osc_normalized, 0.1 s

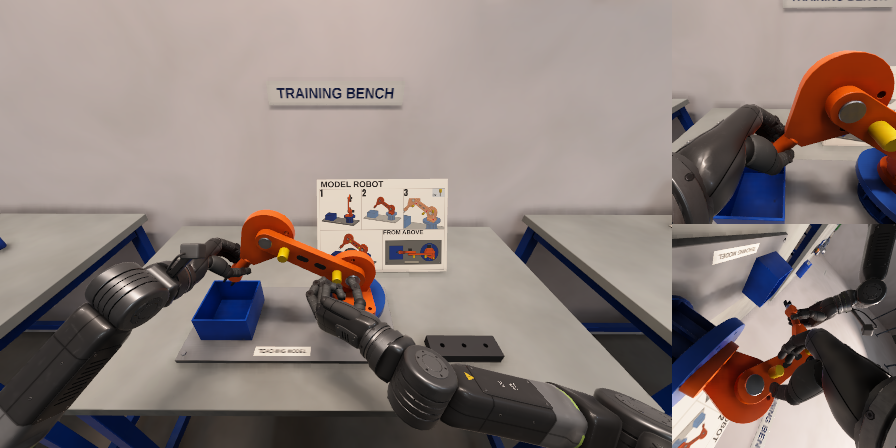R 465 -5 1000, 100 1 0, -1 100 -8, 40, tips 16 20 125, 24 74 125, 7 75 125, -10 40 66, -21 39 59. L 528 201 994, 40 -55 -73, -91 -32 -26, 13, tips 15 -35 123, 22 -61 125, 4 -65 124, -12 -72 121, -29 -67 109. Base. Head 0 29. Camera 119 0 1368, 84 0 -54, 0 -100 0

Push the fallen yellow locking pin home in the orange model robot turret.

[-0.038, 0.001, 0.005, 0.000, 0.000, 0.000, 0.18, 0.000, 0.000, 0.000, 0.000, 0.000, 0.000, 0.000, 0.000, 0.000, 0.000, 0.000, 0.000, 0.000, 0.000, 0.000, 0.000, 0.000, 0.000, 0.000, 0.000, 0.000, 1.00, 0.000, 0.000, 0.000, 0.000, 0.000, 0.000, 0.000, 0.000, 0.000, 0.000, 0.000, 0.000, 0.000, 0.000, 0.000, 0.000, 0.000, 0.000, 0.000, 0.000]
